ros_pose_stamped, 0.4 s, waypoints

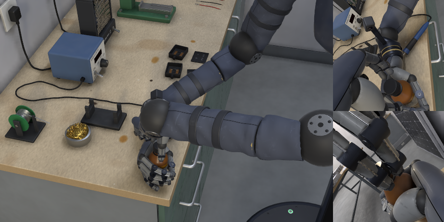R 497 -120 56, -17 98 -14, 98 17 0, 0, tips 15 42 119, 22 50 121, 5 46 121, -13 51 119, -29 78 110. L 503 -166 118, -1 0 -100, 31 95 0, 50, tips 15 -14 125, 24 -79 126, 6 -79 126, -10 -40 66, -21 -39 60. Camera 861 527 941, -36 -65 -67, -87 49 -1
right_pose: {position: {x: 0.4972, y: -0.1199, z: 0.0561}, orientation: {x: -0.484, y: -0.578, z: -0.422, w: 0.503}}
right_gripper: {position: 0.0000}
right_thumb: {thumb_x: 0.0150, thumb_y: 0.0416, thumb_z: 0.1193}
right_index: {index_x: 0.0218, index_y: 0.0495, index_z: 0.1215}
right_middle: {middle_x: 0.0051, middle_y: 0.0455, middle_z: 0.1209}
right_ring: {ring_x: -0.0128, ring_y: 0.0508, ring_z: 0.1195}
right_little: {little_x: -0.0289, little_y: 0.0779, little_z: 0.1097}
left_pose: {position: {x: 0.5031, y: -0.1657, z: 0.1181}, orientation: {x: -0.155, y: -0.988, z: 0.002, w: 0.002}}
left_gripper: {position: 0.0498}
left_thumb: {thumb_x: 0.0151, thumb_y: -0.0145, thumb_z: 0.1246}
left_index: {index_x: 0.0237, index_y: -0.0791, index_z: 0.1256}
left_middle: {middle_x: 0.0060, middle_y: -0.0794, middle_z: 0.1255}
left_ring: {ring_x: -0.0097, ring_y: -0.0401, ring_z: 0.0658}
left_little: {little_x: -0.0213, little_y: -0.0389, little_z: 0.0598}

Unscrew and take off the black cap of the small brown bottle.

right_pose: {position: {x: 0.4972, y: -0.1196, z: 0.0561}, orientation: {x: -0.486, y: -0.577, z: -0.421, w: 0.503}}
right_thumb: {thumb_x: 0.0168, thumb_y: 0.0654, thumb_z: 0.1074}
right_index: {index_x: 0.0194, index_y: 0.0354, index_z: 0.1144}
right_middle: {middle_x: 0.0051, middle_y: 0.0431, middle_z: 0.1195}
right_ring: {ring_x: -0.0125, ring_y: 0.0497, ring_z: 0.1192}
right_little: {little_x: -0.0289, little_y: 0.0778, little_z: 0.1097}
left_pose: {position: {x: 0.5032, y: -0.1658, z: 0.1183}, orientation: {x: -0.156, y: -0.988, z: 0.002, w: 0.002}}
left_gripper: {position: 0.0331}
left_thumb: {thumb_x: 0.0152, thumb_y: -0.0228, thumb_z: 0.1247}
left_index: {index_x: 0.0237, index_y: -0.0692, index_z: 0.1256}
left_middle: {middle_x: 0.0060, middle_y: -0.0705, middle_z: 0.1255}
left_ring: {ring_x: -0.0098, ring_y: -0.0400, ring_z: 0.0657}
left_little: {little_x: -0.0211, little_y: -0.0389, little_z: 0.0599}
